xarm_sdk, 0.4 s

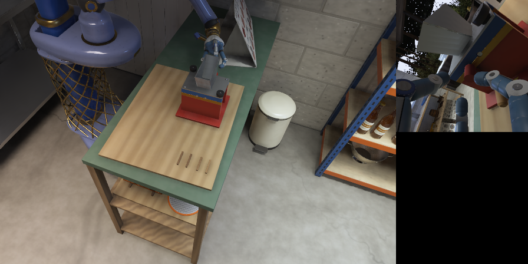R 621 17 147, 40 -91 -10, -2 10 -100, 39, tips 0 -27 146, 24 14 146, -24 14 147. Base. Camera 875 -946 938, -18 59 -79, 93 37 6
arm.set_servo_cartesian([620.7, 17.4, 147.2, -95.5, 1.2, -156.7])
arm.set_gripper_position(233)
arm.move_thumb(0.0, -27.4, 146.3)
arm.move_index(23.6, 14.0, 146.4)
arm.move_middle(-24.0, 13.7, 146.8)
base.move(0.0, 0.0, 0.0)

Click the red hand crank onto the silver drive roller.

arm.set_servo_cartesian([571.5, 29.3, 179.2, -101.4, 1.9, -147.0])
arm.set_gripper_position(237)
arm.move_thumb(0.0, -27.3, 145.9)
arm.move_index(23.6, 14.1, 145.9)
arm.move_middle(-24.0, 13.5, 146.8)
base.move(0.0, -0.1, 0.0)
